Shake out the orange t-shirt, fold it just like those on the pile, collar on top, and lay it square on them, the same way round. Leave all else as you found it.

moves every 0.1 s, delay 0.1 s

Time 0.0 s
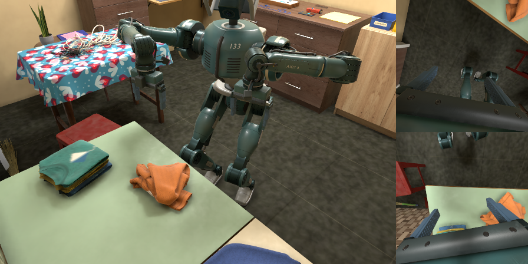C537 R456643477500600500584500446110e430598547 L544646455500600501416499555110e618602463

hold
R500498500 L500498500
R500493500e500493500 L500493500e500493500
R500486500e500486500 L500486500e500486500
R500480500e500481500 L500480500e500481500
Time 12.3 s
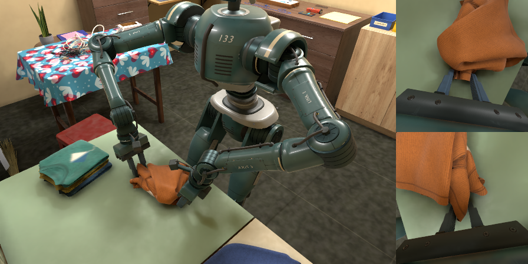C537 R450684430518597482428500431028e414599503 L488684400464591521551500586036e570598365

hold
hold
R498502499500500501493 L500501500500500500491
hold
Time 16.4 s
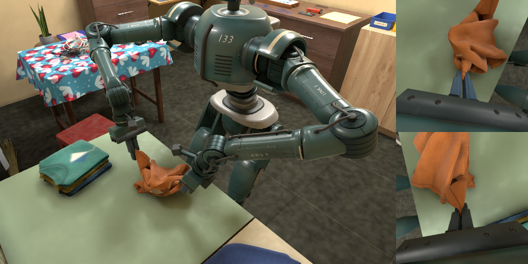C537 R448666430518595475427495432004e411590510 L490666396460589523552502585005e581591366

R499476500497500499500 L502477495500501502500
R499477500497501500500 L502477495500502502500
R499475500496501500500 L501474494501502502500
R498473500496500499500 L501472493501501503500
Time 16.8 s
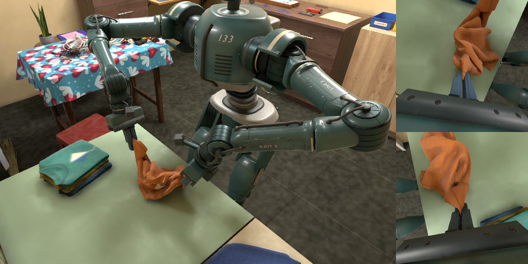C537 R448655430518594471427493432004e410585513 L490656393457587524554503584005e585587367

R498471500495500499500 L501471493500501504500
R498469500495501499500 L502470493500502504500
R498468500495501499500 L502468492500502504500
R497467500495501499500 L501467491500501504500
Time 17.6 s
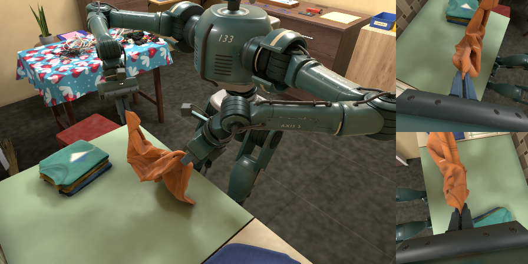C537 R446628430519588456425484436004e410577525 L491628386449582526557509582005e595584371

R497465501494501499500e502488513 L501466491500502504500e505493503
R497466500494501499500 L501466491500501504500
R497467500494501499500 L501466491499501505500
R496467500493501499500 L501467491499502505500
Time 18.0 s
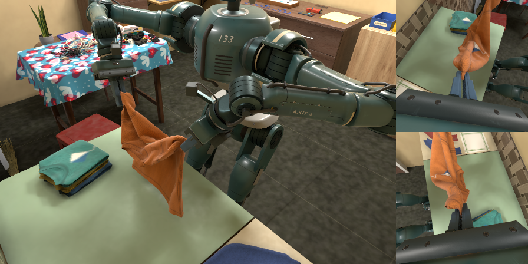C537 R445613430520583448424480438004e411572530 L492613382444579526558514581005e597582372

R497468501494501499500 L501468492500502505500
R497470501494501499500 L501470492500502504500
R497471500494501499500 L501471492499501504500
R497472500495501499500 L501473493499501504500
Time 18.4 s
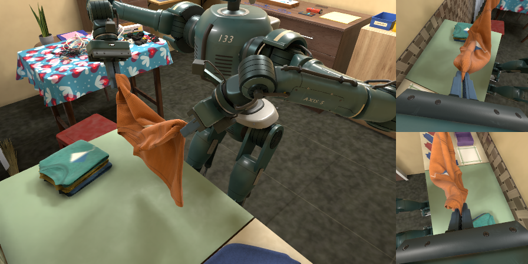C537 R443599431520578440423475441004e411570534 L492599378439575527559519579005e597580373

R497475500495501499500 L500475494500502504500
R497477500495501500500e502494507 L500477493500502504500
R498480501496500500500e503492505 L500480494499501503500
R499482501496500500500e502495504 L501482495499501503500
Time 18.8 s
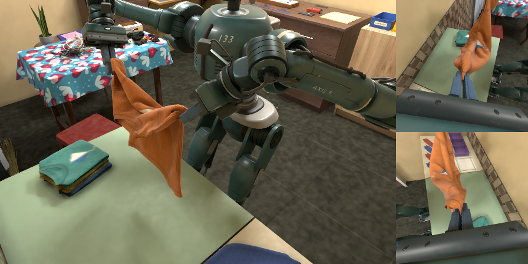C537 R442588431520573434422472444004e412568537 L493588375436571528559523577005e596578372

R498485500 L501485496
R498488500498501499500 L500488497500500502500
R499492500498500499500 L500492498500500502500
R500495500498500500500 L500495499
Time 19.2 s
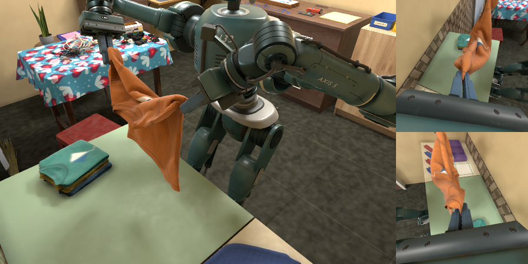C537 R441581431520570431422470446004e413566538 L493581373434569528559525577005e595577372

hold
R500499500
hold
hold
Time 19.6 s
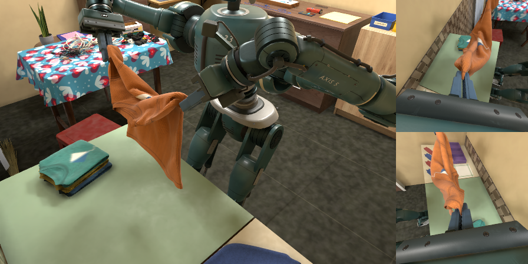C537 R441580431520569430422469446004e413566538 L493580373433569528559526577005e595577372

hold
hold
hold
hold
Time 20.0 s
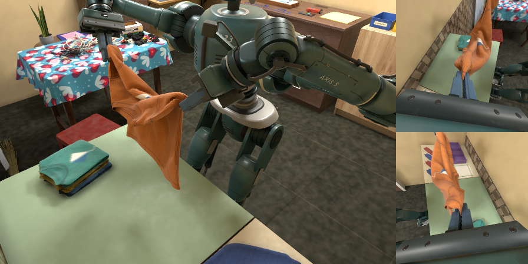C537 R441580431520569430422469446004e413566538 L493580373433569528559526577005e595577372

hold
hold
L501500498499500501500
R499500499499501501500 L502500496498500502500
R499500499498502503500 L504500494497500503500
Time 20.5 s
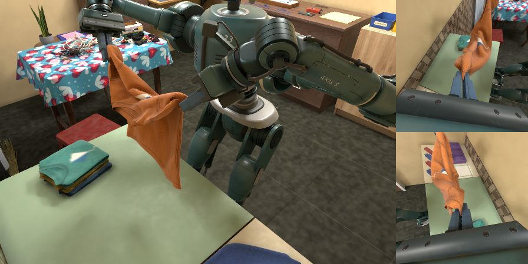C537 R441580431520569430422469446004e413566538 L493580373433569528558526577005e595577372

R499500499497502503500 L505500492496499503500
R498500499496502504500 L506500490496499504500
R497500498495502504500 L507499488495499505500
R498500498495502504500 L507499488495499505500
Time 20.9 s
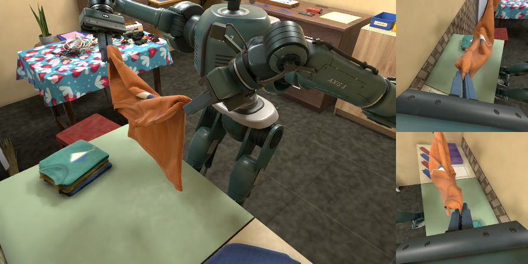C537 R440580430515567427422463450004e413566540 L495580369429567524556533576005e598579373

R498500498496502504500 L507500488495499505500
R498500498496502504500 L507500489495499505500
R498500499497502504500 L506500490496499504500
R499500500498502503500 L504500493497499503500
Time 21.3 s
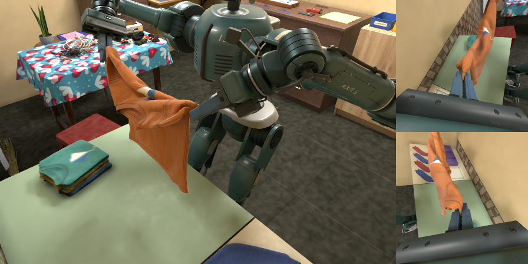C537 R440580429509562422423455455004e413567541 L498580364424563518552542574005e603581376

R499499500498501502500 L502500495498499502500
L501500498
hold
hold
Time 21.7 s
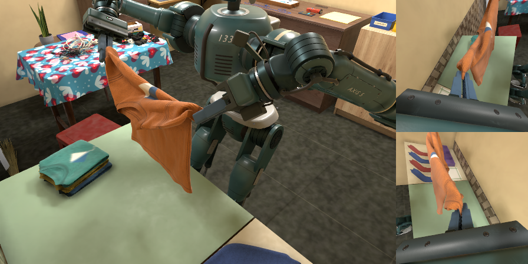C537 R439580429506560421424452457004e413567542 L499580362422561515550546573005e604582377

hold
hold
hold
hold
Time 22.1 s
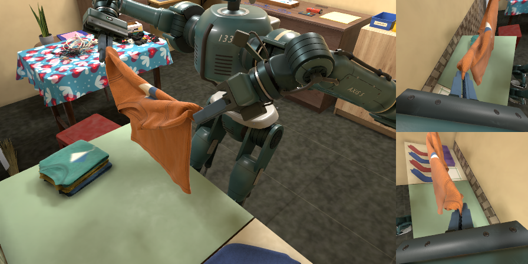C537 R439580429506561421424452457004e413567542 L499580362422561515550546573005e604582377

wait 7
R502502502 L503501502
R505504504501500499500 L506504504500501500500
R510507508502500499500 L510507508500501499500
R514509512502499499500 L514510511501501498500
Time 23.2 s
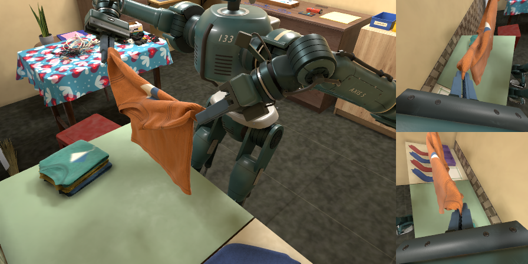C537 R441581430507561421423453457003e413567542 L501581363422561516551546573005e606583377

R517512515503499499500 L518513513501501497500
R519515517503499498500 L521515515501502496500
R520518518504499498500 L522518516501502495500
R521519519504499497500e503501510 L523519517501502495500
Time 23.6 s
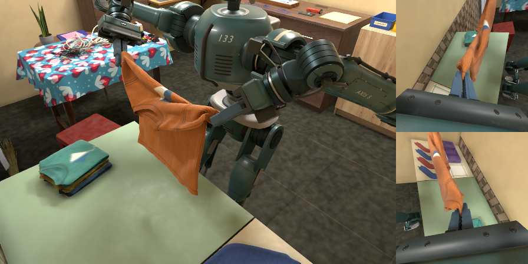C537 R448587437509564424423456454003e414568546 L509587369425564518554542573005e612586382

R521520519505498497500 L523521517501502495500
R520521518505498498500 L522521516501502495500e514513515
R518522516505499498500 L519522514501503495500e512513514
R516522513505499497500 L516522512501502495500
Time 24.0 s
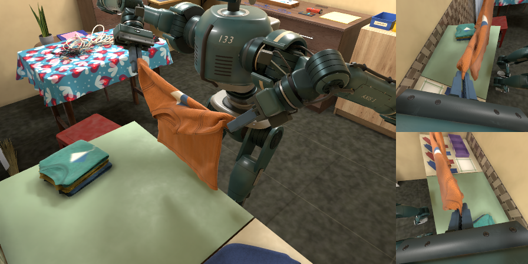C537 R457596445513569429422462449003e414570549 L519596376431569521559537572005e619591388

R511521510505498498500 L512521509501502495500
R507522507505499498500 L508522506501502495500
R503522503504499498500 L504521503501502496500
R501522501504499498500 L502522500501501496500
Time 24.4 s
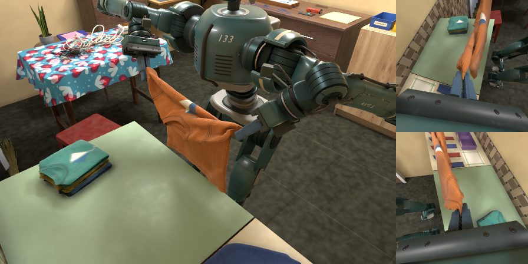C537 R462605449516573434422469446003e414571550 L523605380436573524563532570005e623593393

R501523501505499499500 L500523500501501495500
R500524500505499499500 L500523500501501495500
R500524500504499499500e498504494 L500523499500501496500
R499522499504499499500 L499522499500501496500
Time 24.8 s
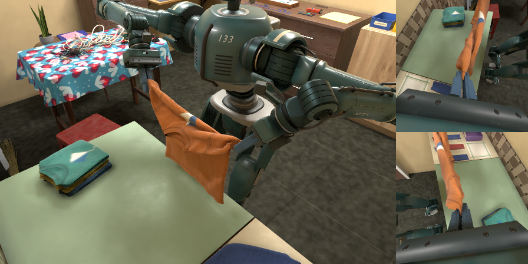C537 R462616449519577439422474442003e413575547 L523615380442577526566526570005e623593393

R496520497504500500500 L496521496500500496500
R491519493504500500500 L492519492499500496500
R486518488503500501500 L486518488499500496500
R481518483503500501500 L481517483499500497500
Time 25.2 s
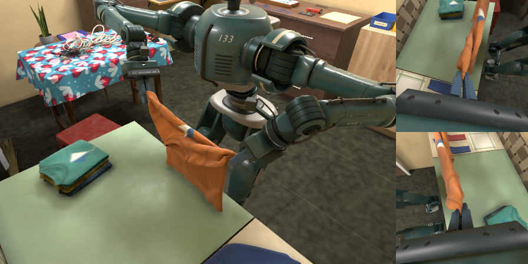C537 R459624447520581444423478441003e411577544 L521624378446580526568523569005e621591391

R478517480503500501500 L478516480499500497500
R476516479503500500500 L476516478498500497500
R475516479503500501500 L475516478498500497500
R476516480503500501500e498502483 L477516479499500497500
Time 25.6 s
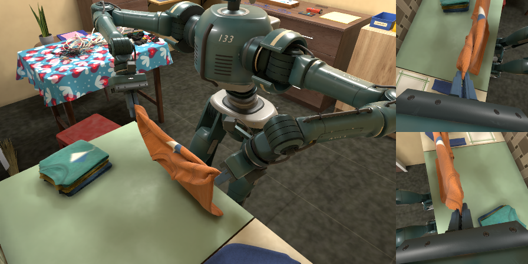C537 R450632438519583448423480439003e410580537 L511632369450583524569521569005e611588381

R478517481503500501500 L478517480499500497500
R478518480503500501500 L478518480498500497500e472495485
R477520480503500501500 L477519480498500497500e471494485
R475521479503500501500 L475519478498500498500
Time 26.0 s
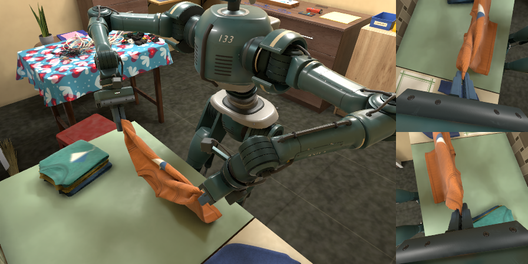C537 R440640429518586452424482438003e409582529 L501640360454586523570519568005e599586373

R475520479503500502500 L475520479499500498500
R477519479 L477519479498500497500
R480517482502500501500 L480517481
R483515485502500501500 L482514485499500498500
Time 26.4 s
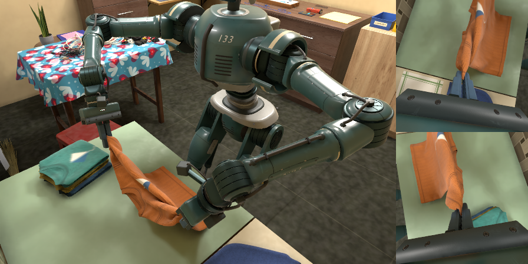C537 R429648420517588456424483437003e409586519 L491648351458588521571518568005e584586367

R487510489 L487510489
R491506492501501501500 L492506493499499499500
R496503497 L497503497
L499501499
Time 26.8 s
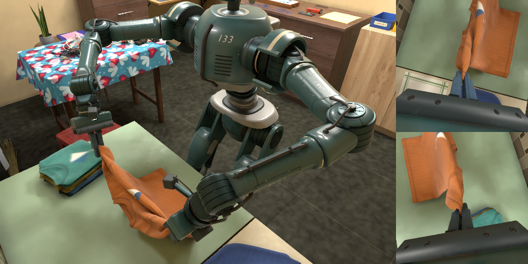C537 R424652416515589458424483437003e410589513 L486652347459589520571517568005e576587365

R500500500
L500500500
L500500500500501500500
hold
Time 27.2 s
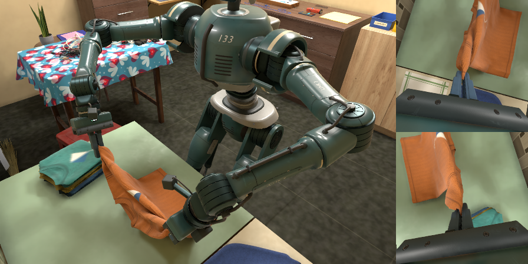C537 R424653416515589458424483438003e410589513 L486652347459589520571517568005e576587365

hold
hold
hold
hold
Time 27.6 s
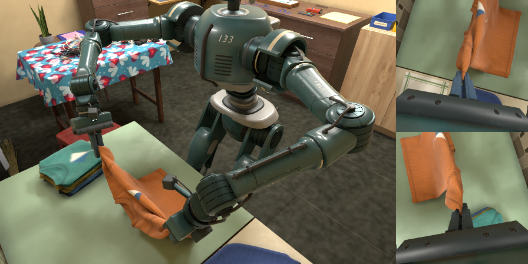C537 R424653416515589458424483438003e410589513 L486652347459589520571517568005e575587365

hold
hold
hold
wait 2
R499502499499500501500 L500502498499499501500
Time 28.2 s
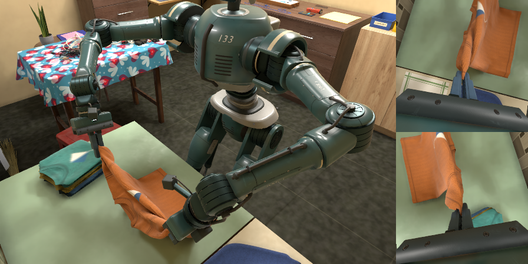C537 R424653416515589458424483438003e410589513 L486652347459589520571517568005e575587365

R497505498497500503500 L498505497497499503500
R496509497496501505500 L497508496495499505500
R494511496494503507500 L496511494494498506500
R494513495493503508500 L496514493493498507500e506503501
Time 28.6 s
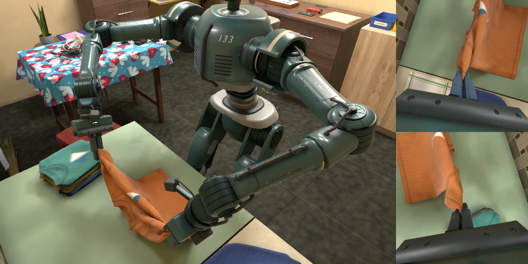C537 R423655415510588453424476439003e410590513 L485655345454588515569525568005e577588365

R494514495494502508500 L495515493493498508500e507503502
R495514496495502507500e501503497 L496514495494498507500
R497514497496502506500e500503498 L498514497495498505500e504504502
R501512500497501504500 L501512499496499503500e504506501
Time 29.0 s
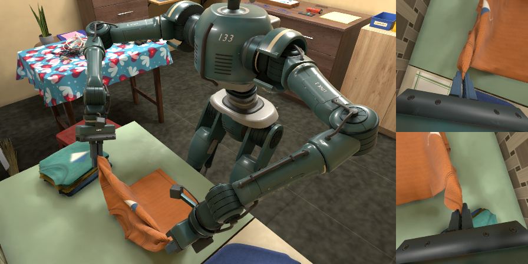C537 R421661413499584446425463445003e410591513 L483661343445583505564538567005e579589366

R504512504498500503500 L505512503497499501500
R507509507 L507509506498499501500
R510510509499501502500 L510510509498500501500
R510510509 L511510509
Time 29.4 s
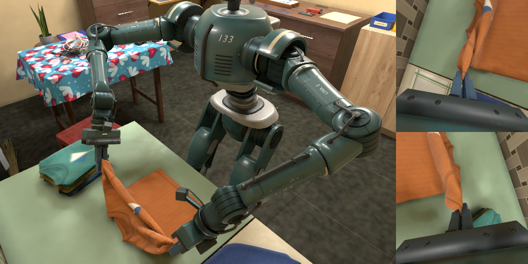C537 R423666415495582443427459446003e410594514 L485666345443582501562542567005e581591366

R510510509 L510510509499500500500
R509511508501500500500 L508511508
R508511507502500500500 L507511507500500499500
R507511506502500500500 L507511506500500498500
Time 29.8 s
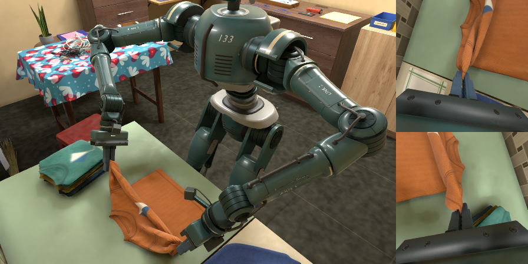C537 R427671418494583444427458447003e410597516 L489671349443582500562543566005e585592368

R507510506502500499500 L507510505500500498500
R505508505502500499500 L506508504500500498500
R503506503 L504506503
R502503501 L502503502500500499500
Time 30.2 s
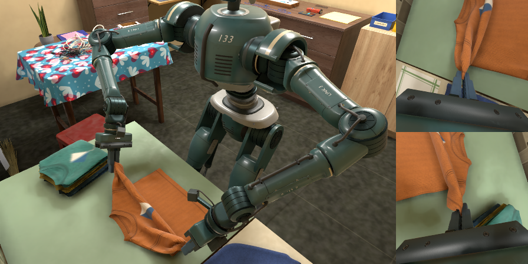C537 R430675421494584446426460445003e411599516 L492674350446584500563541566005e586593368

hold
hold
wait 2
R500500500500500500540 L499500500500500500540
R500500500500500500540
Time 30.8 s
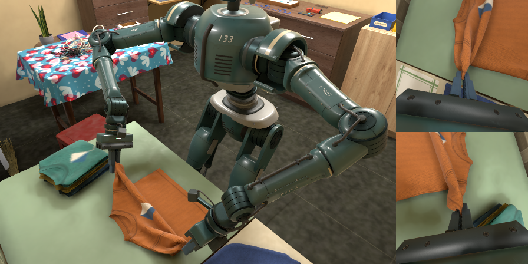C537 R430675421495584446426460445003e411600516 L492675351446584500563540566005e586593368

R500500500500500500538 L500500500
hold
hold
hold
